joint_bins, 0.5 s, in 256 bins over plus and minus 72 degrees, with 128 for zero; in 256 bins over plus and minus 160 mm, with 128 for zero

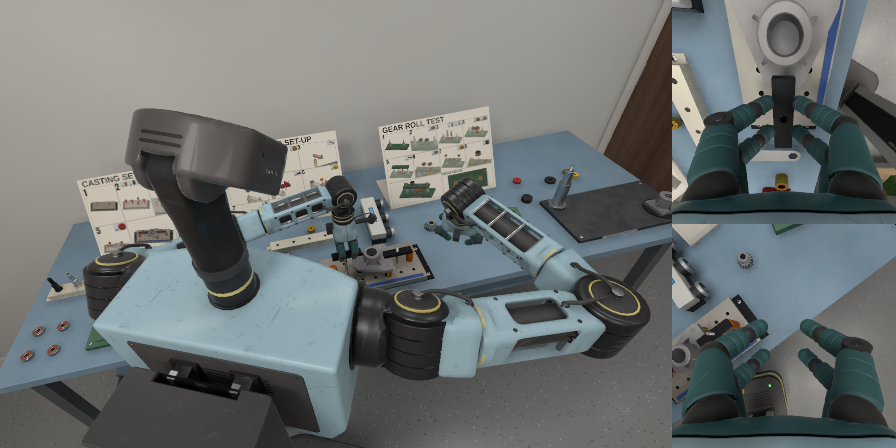R joints 64 74 -67 117 -121 74 -33, 520 -333 1068, 48 -9 -87, -20 -98 0, 32, tips 19 -24 131, 19 24 131, -19 24 131, -19 -24 131. L joints 61 1 -68 66 -125 96 -98, 502 -31 963, 0 0 -100, -91 -42 0, 17, tips 18 16 131, 19 -17 131, -19 -17 131, -19 16 131. Torso joints 805. Base. Camera -199 -235 1740, 71 23 -67, 23 -97 -9

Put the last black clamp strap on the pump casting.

128 128 128 128 128 128 128 75 128 128 128 128 128 128 128 128 128 128 128 128 127 131 128 133 128 129 128 4 128 128 128 128 128 128 128 128 128 128 128 128 128 128 128 128
